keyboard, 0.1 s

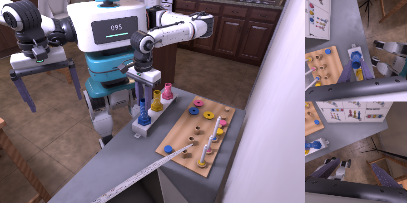R -308 380 479, 0 100 0, -89 0 -46, 128. L -35 488 593, -1 100 0, -78 -1 63, 31. Base. Camera 626, 0 62 78, 100 0 0

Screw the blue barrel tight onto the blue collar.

L> e12 x30
